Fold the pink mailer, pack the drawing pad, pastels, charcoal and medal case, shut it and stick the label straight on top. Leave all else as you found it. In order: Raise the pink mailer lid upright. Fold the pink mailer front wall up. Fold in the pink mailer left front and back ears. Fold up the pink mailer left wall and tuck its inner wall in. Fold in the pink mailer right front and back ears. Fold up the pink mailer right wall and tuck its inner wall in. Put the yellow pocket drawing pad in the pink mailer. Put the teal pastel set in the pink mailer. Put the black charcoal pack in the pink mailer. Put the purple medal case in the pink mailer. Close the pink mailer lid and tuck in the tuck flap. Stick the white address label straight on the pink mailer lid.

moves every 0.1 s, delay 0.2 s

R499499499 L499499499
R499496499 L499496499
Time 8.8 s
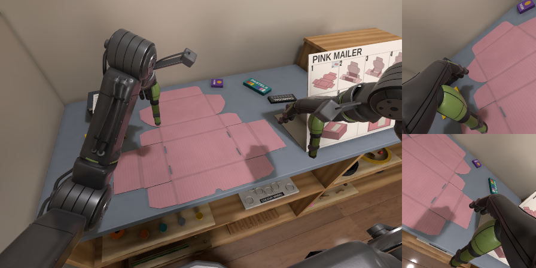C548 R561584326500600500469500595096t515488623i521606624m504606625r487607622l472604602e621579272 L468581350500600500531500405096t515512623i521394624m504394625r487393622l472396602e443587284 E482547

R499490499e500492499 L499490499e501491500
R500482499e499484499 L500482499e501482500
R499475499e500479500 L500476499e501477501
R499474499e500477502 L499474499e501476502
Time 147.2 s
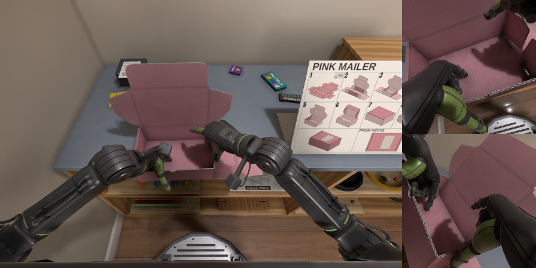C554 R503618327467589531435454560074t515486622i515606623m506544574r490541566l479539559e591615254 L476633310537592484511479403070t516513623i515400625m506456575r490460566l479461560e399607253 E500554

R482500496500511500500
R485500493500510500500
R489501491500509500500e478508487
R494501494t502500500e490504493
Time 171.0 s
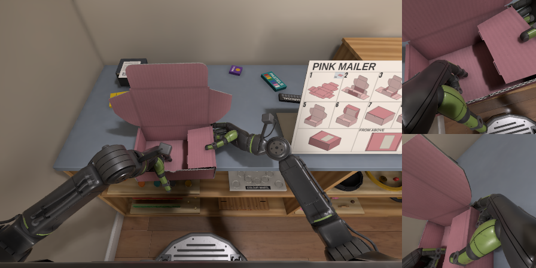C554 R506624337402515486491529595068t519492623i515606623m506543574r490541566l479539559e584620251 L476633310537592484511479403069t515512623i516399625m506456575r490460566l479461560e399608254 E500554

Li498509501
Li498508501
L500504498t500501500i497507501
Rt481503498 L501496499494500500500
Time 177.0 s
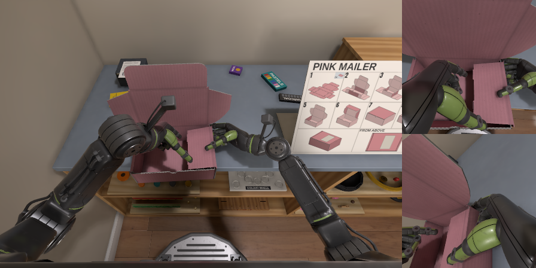C554 R505624337402516485490528595071t522489623i515606623m506544574r490541566l479539559e584619251 L489612321559580497533472410064t515507624i515400625m506456575r490460566l479461560e415611267 E500554

L509499510512513501500i500501499
L508499510512514501500t500498499i500503499
L507502510512513500500t500497500i500504500
L505513506508508500500t500496500
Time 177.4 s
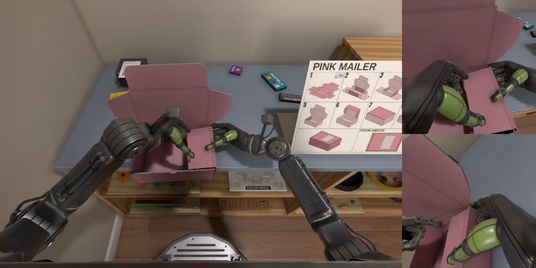C554 R505624337402516485490528595071t522489623i515606623m506544575r490541566l479539559e584620251 L492612325557582500513491401055t515501625i515406626m506456574r490460566l479461560e412610266 E500554

L502523501t500495501i500506501
L501524500500500498500t500498500i499500500
L503521501t500496500i500505500l500500499
Rm499500499 L506521503500499498500t500491500i500509500m500500497r500500497l500500497
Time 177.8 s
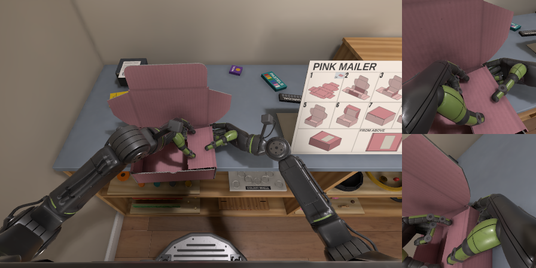C554 R505624337403516485490528595071t522489623i515606623m506544575r490541566l479539559e584620251 L494619328557582502503500400048t515497625i515412626m506456574r490460566l479461560e409610263 E500554

L509521503500499498500t500501500i500497500m500500501r500500501l500500501
R501501500499500500500 L510519504499500498500r500500501l500500501
R501500500496500500500 L510515504499500498500i499491499m500500502
R502497502491500500500 L508510503500500498500
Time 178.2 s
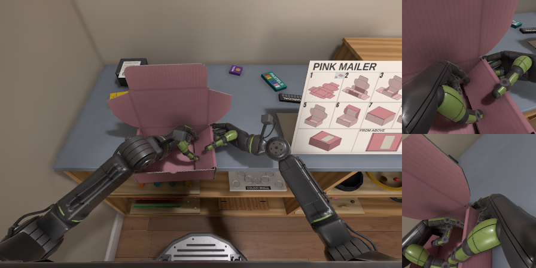C554 R505624337403516484490529595071t521489623i515606623m506544574r490541566l479539559e584619251 L497628329560580502503500400043t515493625i515414626m506457573r490460565l479461559e411613259 E500554

R502495503487501499500t494503500 L506506501i500496499
R499495500490504500500t497502500m501500500 L506504500
R497496496495507501500t501497500 L506503500
R495498496498505500500m501500501 L508502500i501501500
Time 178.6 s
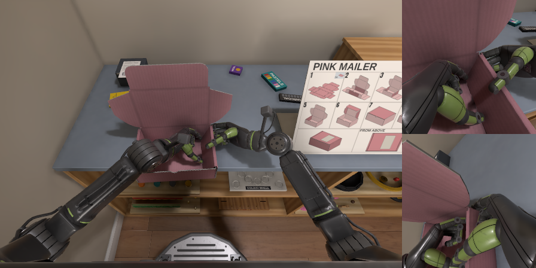C554 R506623337402515484492543590068t514492623i515606623m506544574r490541566l479539559e585618253 L500632330561579502503500400050t515496625i514407625m506456574r490460566l478461559e413615257 E500554

R494498497t501497500 L511500500e508502506
R493499498t499499500 L515499499i502501501
R492499498t500499500m500499501 L518498499i503501501
R493499498 L514496499t502500499i504503501
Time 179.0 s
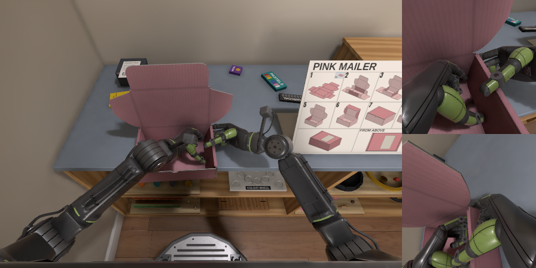C554 R505622337402515490498545589071t515489623i515606623m507544574r490541566l479539559e585619251 L503632331561579503504500400050t514497625i512407624m506456574r490460566l478461559e416615259 E500554

R495500498502500501500 L507495499i504504501
R495503496508499501500m499500501 L505496498i505504502
R495506494514498500500 L505498498i506505501
R495507494514499500500m499501502 L505500499t503500501i507505502
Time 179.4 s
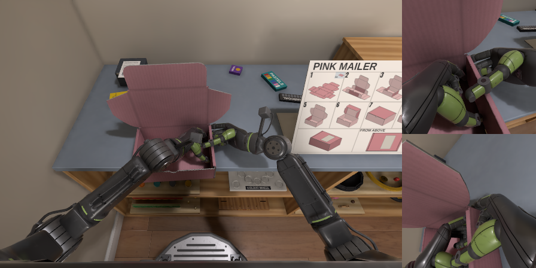C554 R504623337402515491498542591072t515488623i515606623m507543573r490541566l479539559e584619251 L506632331561580503505500400051t513497624i512406624m506456574r490460566l478461559e419616260 E500554

R495507495513499500500 L505500499i507506502
R494509495512498500500t492501500 L505500498
R494510495512498500500m500501502 L505501498i507506501
R494510494508499500500t482501500
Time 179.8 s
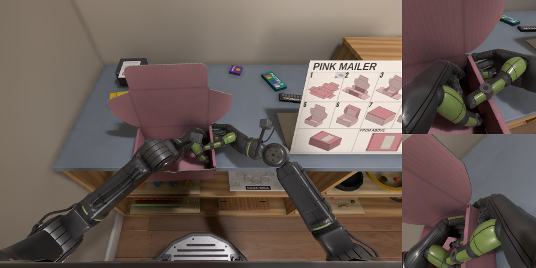C554 R505624337402517494498524597072t527487623i515606623m506543574r490541566l479539559e584620247 L506632331561580503505500400051t514498624i513408626m506456574r490460566l478461559e420617260 E500554

Rt478501500 Lt503499500
Rt475501499m500501502
Rt472501499 Li506507500
Rt471501498
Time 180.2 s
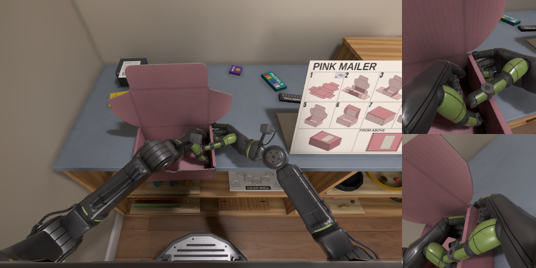C554 R505624337402517495498518598072t531488623i515606623m506543574r490541566l479539559e584620246 L506633331561580503505500400051t515498624i515408625m506456574r490460566l478461559e419617260 E500554

Rt470501497 Lt502498500
Rt470502497 Li505508501
Rt470503497
Rt475502498 Li505509502
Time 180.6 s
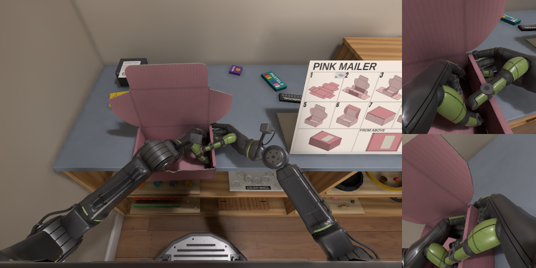C554 R505624337402517495498519598074t527486622i515606623m506543574r490541566l479539559e584620246 L506633331560580503505500400051t515498624i515408625m506456574r490460566l478461559e419617260 E500554

Rt477503498
Rt478503499
Rt479503499 Li505509501
Rt480503499m500501503
Rt481503499 Lt502498501
Li505509501
Rt483502500
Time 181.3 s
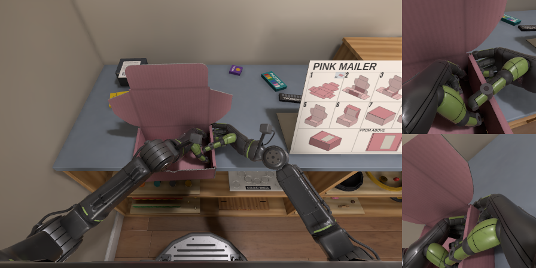C554 R505624337402517496499518598074t526486622i515606623m506544574r490541566l479539559e584620246 L506633331560580503505500400050t515497624i515409625m506456574r490460566l478461559e420617260 E500554

Rt484502500
Rt485502500
Rt486502499 Li505510501
Rm500500503
Rt485501500
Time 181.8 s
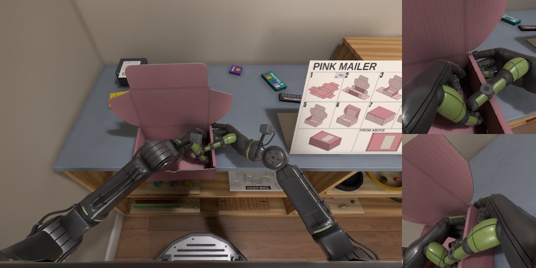C554 R505624336402517496499517598073t528486622i515606623m506544574r490541566l479539559e584620246 L506633331560580503505500400049t515497625i515409625m506456574r490460566l478461559e419617260 E500554

Rt485501500 Lt501498499
hold
hold
hold
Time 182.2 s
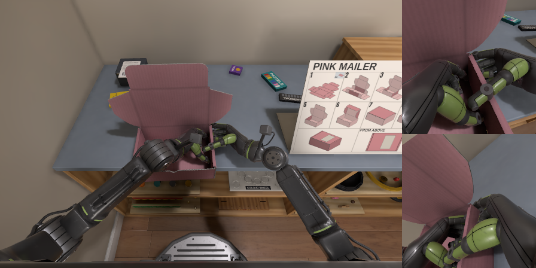C554 R505625336402517496499517599073t529486622i515606623m506543574r490541566l479539559e584621245 L506633331560580503505500400049t515496624i515409625m506456574r490460566l478461559e419617260 E500554

Lt501500500
Rm499500503
Li504510501
hold
Lt501500501
Rm500500503
Lt501501501
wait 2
Rm501501503
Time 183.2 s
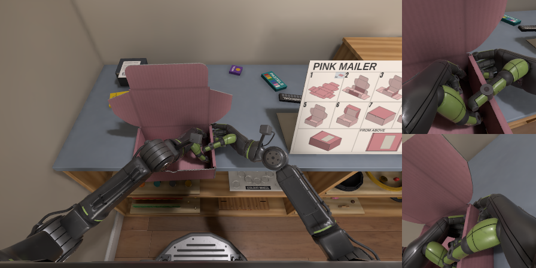C554 R505625336402517496499517598073t530486622i515606623m506543574r490541566l479539559e584620245 L506633331560580503505500400048t515496625i515410626m506456574r490460566l478461559e420617260 E500554

Rt484502500 Lt502501499
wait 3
Li505509500
hold
Rm499501503
hold
hold
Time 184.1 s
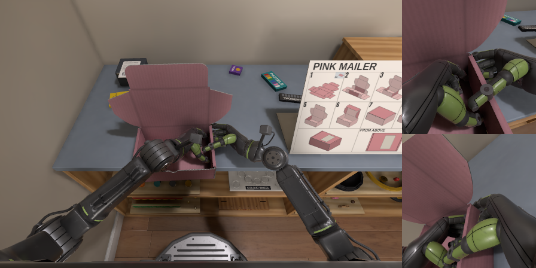C554 R505625336402517495499517599073t530486622i515606623m507543574r490541566l479539559e584620245 L506633331560580503505500400049t515497624i515410625m506456574r490460566l478461559e420617260 E500554

Li505508501
hold
hold
Li505508502
Lt502500501
hold
Rt483502500
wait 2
Rm500500503
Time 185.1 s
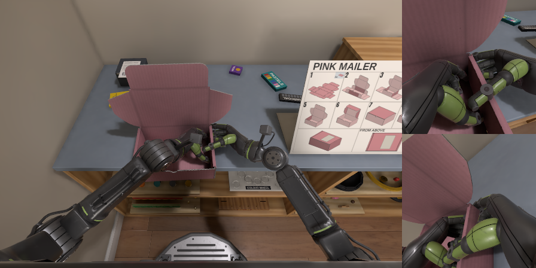C554 R505625336402517496499518598073t530486622i515606623m506543574r490541566l479539559e584620245 L506633331560580503505500400049t515497625i515410626m506456574r490460566l478461559e419617260 E500554

hold
Li505508500
Lt503501499i505507500
Rt483503500
hold
hold
hold
hold
Lt503500501
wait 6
Rm500501503
hold
Li505507502
Li504507502
hold
hold
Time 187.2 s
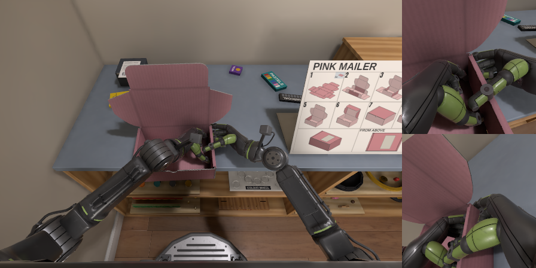C554 R505625336402517496499517598073t530487622i515606623m506543574r490541566l479539559e584621245 L506633331560580503505500400049t515497625i515410625m506456574r490460566l478461559e419617260 E500554

hold
Li505506500
Lt503500499
R494506496500498501500
R496504497496498501500 L508498497
R498502497493499501500t484502500 L509498496500503499500t503503500i505503501
R499499498492499501500 L510498496t503504500i505502501
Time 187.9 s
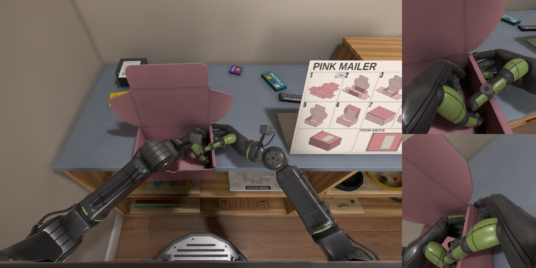C554 R505625336402517495499518598073t529487622i515606623m506544574r490541566l479539559e584620245 L506633331560580503505500400049t516497624i515409625m506456574r490460566l478461559e419617260 E500554

R498497500490499501500m499500503 L509497497t502504500i505502501
R497494501486499502500t491503500 L507497497500503498500i505502501
R495493503487499502500 L505498500t501501501i505502501
R493495506493499501500t499502500 L504499504500503499500
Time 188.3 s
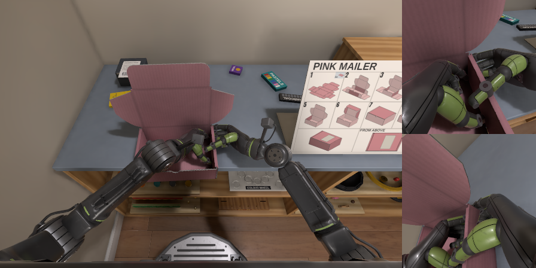C554 R506624336402517494500532595073t518486622i515606623m506544574r490541566l479539559e585620247 L507633331560580503505500400054t517501624i515408625m506456574r490460566l478461559e420617260 E500554

R492497510t501501501 L503500510t499499501
R492498516500500501500t504500501 L503500516500503499500t498498500i504501501
R492497520t501499501m501499502 L502500520499504499500
R492497521501500501500 L502500522499504499500t498499500
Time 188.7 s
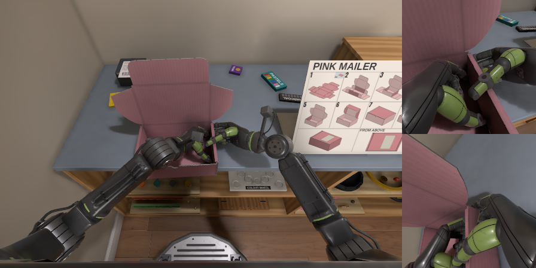C554 R506623340401515492500544590071t514489622i515606623m505544574r490541566l479539559e585619252 L507632333561580502504500400055t517502625i515408626m506456574r490460566l478461559e420616262 E500554

R491498519501501501500t498499500 L502500519500504499500t499500500i502500500
R492498514t497500500 L503499514i502499500
R494497507t498500500m500500502 L503498507t500503500i503496500
R497497502499500501500t501500500 L501498500i503495500
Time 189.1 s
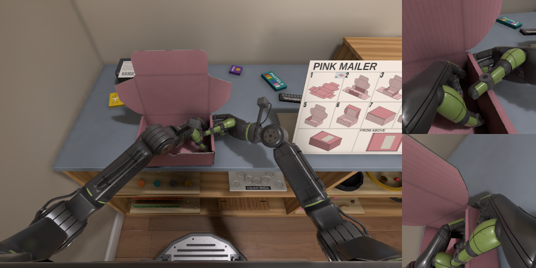C554 R505623349401514495501543590072t516488623i515606623m506543575r490541566l479539559e581618259 L506633342561579501501500400053t515500625i515407626m506456574r490460566l478461559e421613268 E500554

R499498499498500501500 L498499497i504496500
R501498499497499500500t501500500 L496499498
R503498501497499500500m500501500 L493497498500501501500
R505497503497499500500 L487493497500499503500i501499500
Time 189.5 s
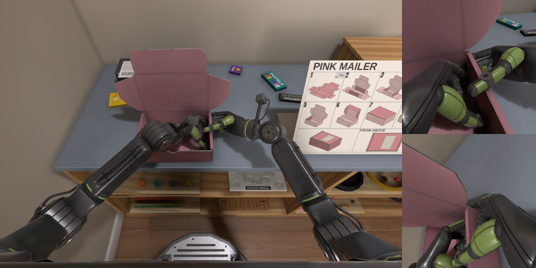C554 R505622351401514495501545589071t515488623i515606623m506543575r490541566l479539559e580617261 L505633344561579500500500400058t515503625i516403626m506456574r490460566l478461559e420613269 E500554

R510496505496501500500m500501499 L481485495500498503500t500502500i499499500e484492500
R517495506497505501500m500500499 L475474495i498500500
R519493502498509500500 L471465496t500505499i498497499
R516491493498513500500 L472462495
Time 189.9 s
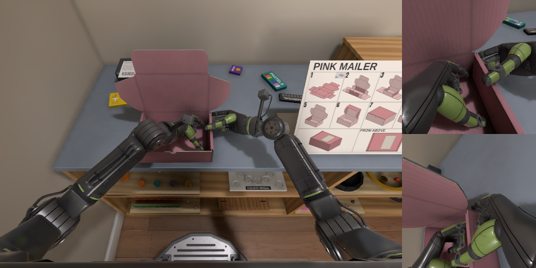C554 R507622353401513494501550587072t515488623i515606623m506544575r490541566l479539559e581616263 L500630343559581501501500400060t515504625i518401625m506456574r490460566l478461559e416611268 E500554

R510491490498512501500 L474461494t500506499i499494499
R504495493499506501500 L474460494t500505499
L479469495
R500499500 L490484498i500499500
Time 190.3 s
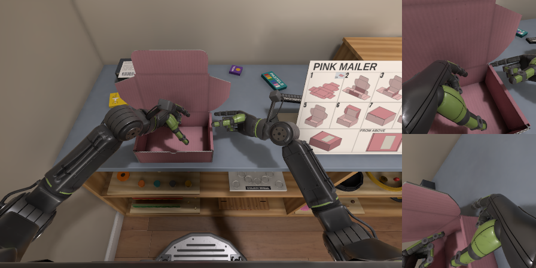C554 R514619352401513509515553584072t515488623i515606623m506544575r490541566l479539559e584618257 L488614341559581501502500400068t515509624i516397624m506456574r490460566l478461559e405604269 E500554

hold
hold
hold
hold
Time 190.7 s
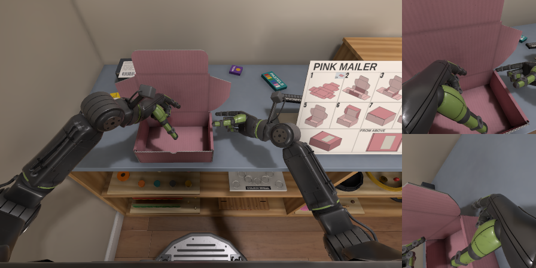C554 R514618352401512510515553583072t515488623i515606623m506544575r490541566l479539559e584618256 L482606340559581501501500400072t515513623i515394624m506456574r490460566l478461559e401600270 E500554

hold
R500498498 L500499498
R500498497
hold
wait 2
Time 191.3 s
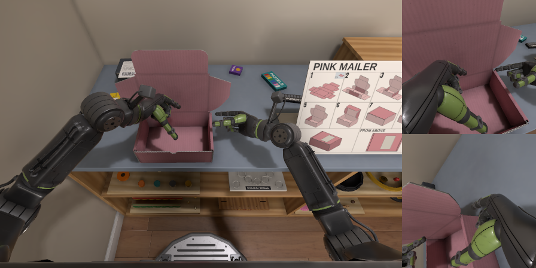C554 R514618351401512510515553583072t515488623i515606623m506544575r490541566l479539559e585618256 L482606339559581501501500400072t515513623i515394624m506456574r490460566l478461559e401600270 E500554

hold
L500498499
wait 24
Le505505499
Le515515496
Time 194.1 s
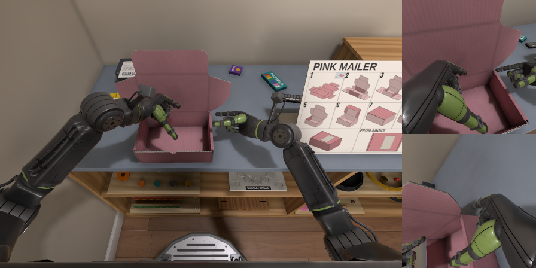C554 R514618351401512510515553583072t515488623i515606623m506544575r490541566l479539559e585618256 L482606339559581501501500400072t515513623i515394624m506456574r490460566l478461559e401600270 E500554

Le525523493
Le530524492
Le532523493
Le534521493
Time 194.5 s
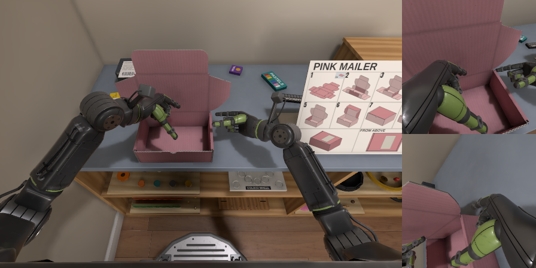C554 R514618351401512510515553583072t515488623i515606623m506544575r490541566l479539559e585618256 L482605339559581501501500400072t515513623i515394624m506456574r490460566l478461559e407606268 E500554

Le536519493
Le529513495
hold
hold
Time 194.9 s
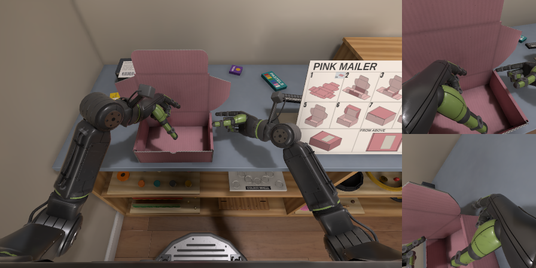C554 R514618351401512510515553583072t515488623i515606623m506544575r490541566l479539559e584618256 L482605340559581501501500400072t515513623i515394624m506456574r490460566l478461559e421615265 E500554

hold
hold
hold
hold
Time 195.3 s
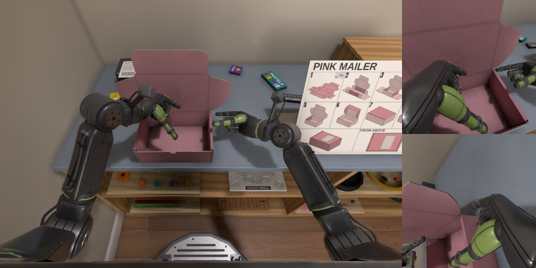C554 R514618351401512510515553583072t515488623i515606623m506544575r490541566l479539559e584618256 L482606339559581501501500400072t515513623i515394624m506456574r490460566l478461559e425616264 E500554

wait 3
R505495481 L482498497500500508500
R511491463 L464497494500500516500
R513489456 L458495492500500518500
R513488457 L458497492500501518500
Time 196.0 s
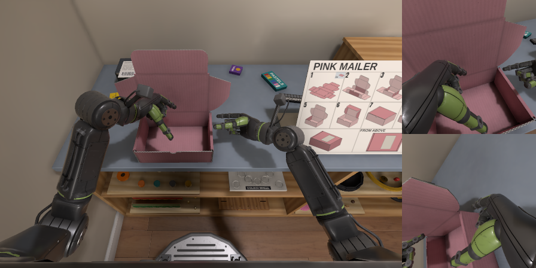C554 R516617346401512510515553583072t515488623i515606623m506544575r490541566l479539559e586618253 L476605339552586501501500400072t515513623i515394624m506456574r490460566l478461559e422615264 E500554

R513488459500500500500 L458498493500501518500
R513489459 L458498494500501518500
R514489458 L457497497500501517500
R514489457 L455497501500500517500
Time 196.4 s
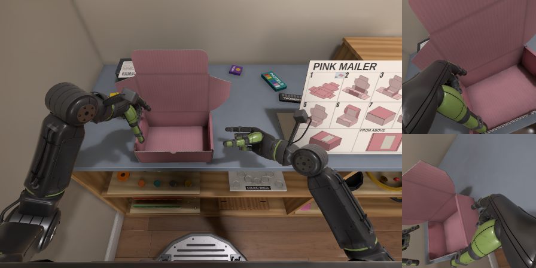C554 R522612328401513511516553583072t515488623i515606623m506544575r490541566l479539559e594617237 L457605336526596500501500400072t515513623i515394624m506456574r490460566l478461559e409609266 E500554

R513489460 L455499510500499514500
R512490467 L456501519500499510500
R508494481 L459502528500499506500
L463502535500498503500
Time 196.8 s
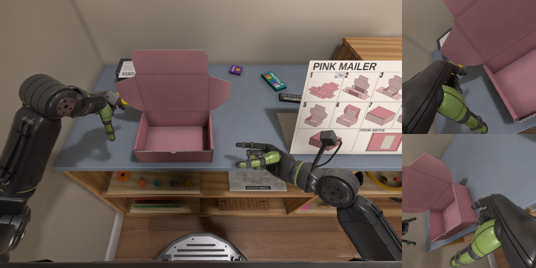C554 R528608310401513511516553583072t515488623i515606623m506544575r490541566l479539559e603610219 L436605339504600500501500400072t515513623i515394624m506456574r490460566l478461559e398602265 E500554

L466503539500497501500
L470504540500497501500
R500499500 L477505544501496501500
L485506547501494500500
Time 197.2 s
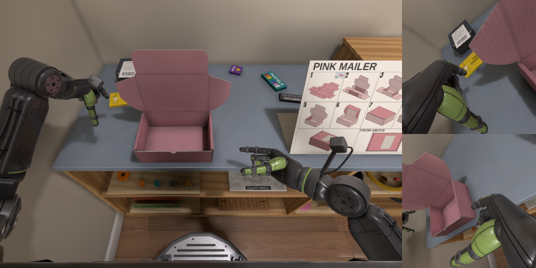C554 R530607307401513511516553583072t515488623i515606623m506544575r490541566l479539559e605606214 L419606354500600499504499400072t515513623i515394624m506456574r490460566l478461559e395596268 E500554

L494508550501492500500
L501509550501491500500
L505509550501491501500
L507508547501491501500
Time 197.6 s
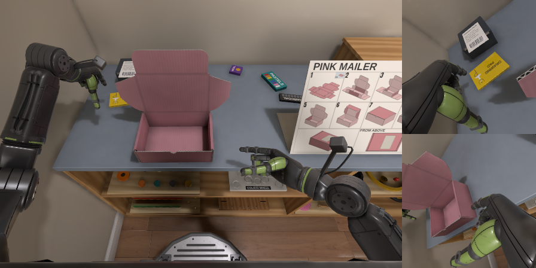C554 R530607307401513511516553583072t515488623i515606623m506544575r490541566l479539559e605606214 L413610375500600499513499401072t515513623i515394624m506456574r490460566l478461559e402592281 E500554

L506504529
L504500509
L501499500
hold
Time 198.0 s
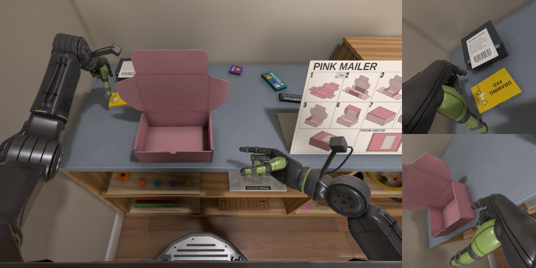C554 R529607307401512511516553583072t515488623i515606623m506544575r490541566l479539559e605606213 L415613390500600499523499403072t515513623i515394624m506456574r490460566l478461559e413584294 E500554

hold
hold
hold
hold
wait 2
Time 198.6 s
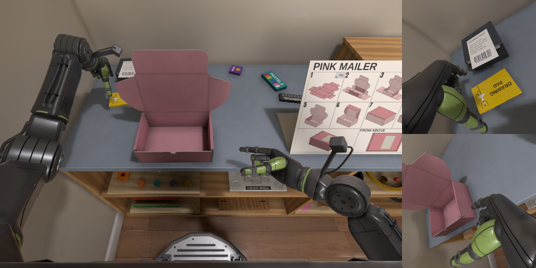C554 R529607307401513511516553583072t515488623i515606623m506544575r490541566l479539559e605606214 L415613391500600500523500403072t515513623i515394624m506456574r490460566l478461559e413585294 E500554

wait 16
Lt500502499i500497498m500499503r500500501
Lt500510495i502488494m499492518r499499513l501501504
Lt500518490i504481489m498460539r497481538l500496526
Lt498518488i505480487m498427532r495439545l495465544
Lt498513489i504484487m499429512r497414521l489425526
Lt500507492r500438501l489424497
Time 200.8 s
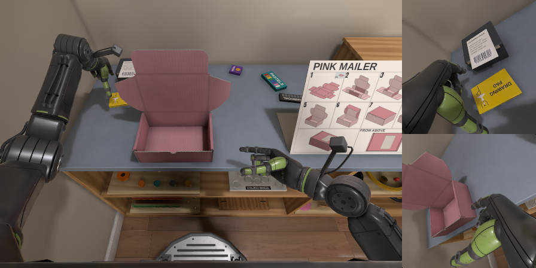C554 R529607307401513511516553583072t515488623i515606623m506544575r490541566l479539559e605606214 L415613391500600500523500403092t515523618i517386620m505445598r489458585l480462569e413585294 E500554

Lm500481493r502474492l496455483
Lr501489494l501485488
Lt501500500l502495494
Ll501496495
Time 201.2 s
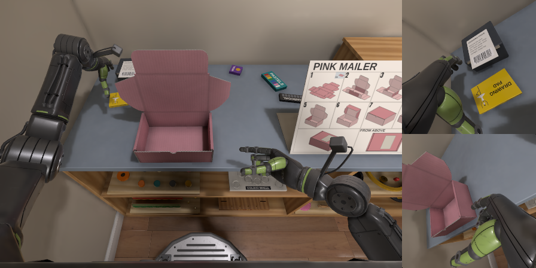C554 R529607307401513511516553583072t515488623i515606623m506544575r490541566l479539559e605606214 L415613391500600500523500403096t514536606i521370608m504374610r487377609l467381590e413585294 E500554

hold
hold
hold
hold
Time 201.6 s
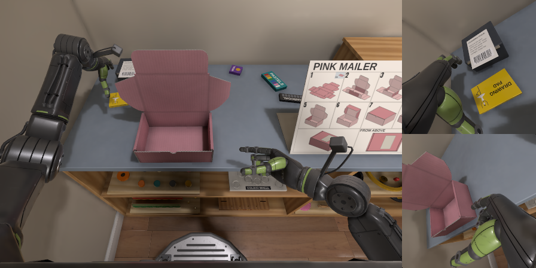C554 R529607307401513511516553583072t515488623i515606623m506544575r490541566l479539559e605606214 L415613391500600500523500403096t515536606i521370607m504370609r487369605l469375583e413585294 E500554

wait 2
L497501502t500496504i500508506m500507505r500506505l502505506
L494503506501500500500t500488510i500514511m500513510r500512510l503510511
L494503508i500513510m500513510r500512510l502509510
L495505508t500491507i500513509m500512509r500512509l501510509
L497516505t500495503i500513507m500512507r500513508l500511509
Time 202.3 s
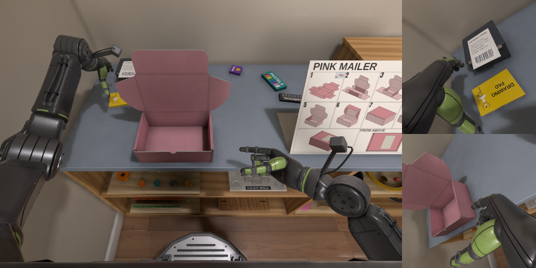C554 R529607307401513511516553583072t515488623i515606623m506544575r490541566l479539559e605606214 L413614392500600500523500403096t515529613i521380616m504379616r487378612l471382591e414584295 E500554

L499528501t500496502i500514506m500513505r500514505l500511508
L499533499t500496502i500506503m500506503r500507503l500508505
L500532499t500494503i500502501m500504501r500504501
L500528499t500492504i500502501m500503500r500503500
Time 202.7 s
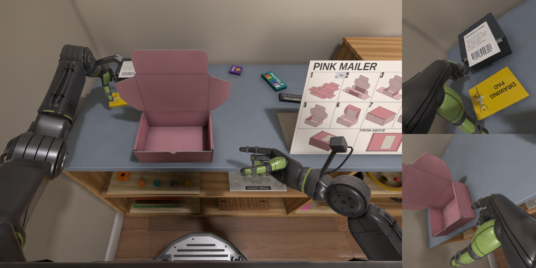C554 R529607307401513511516553583072t515488623i515606623m506544575r490541566l479539559e605606214 L412623394500600500523500403096t515521618i521396624m504395625r487394621l472396602e416584296 E500554

L500522499t500490504
L500510499t500491502i500507501m500502500
L500502499t500500501i500501500l500499500
Lt500498501l501500500
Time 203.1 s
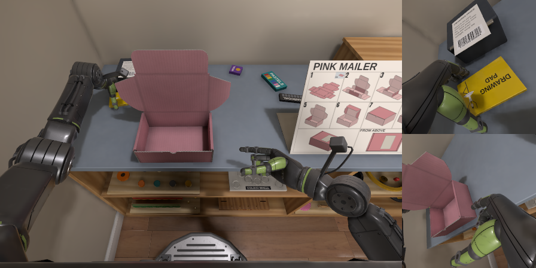C554 R529607307401513511516553583072t515488623i515606623m506544575r490541566l479539559e605606213 L412635394500600500523500403096t515510623i521398626m504398625r487398621l472399604e418588295 E500554

Lt500492501i500503499m500505500r500506500l500501500
Lt500492501i500504500l500504502
Li500504500m500505500r500506500l500505502
Lt500497500i500505500m500505500r500506500l500505502
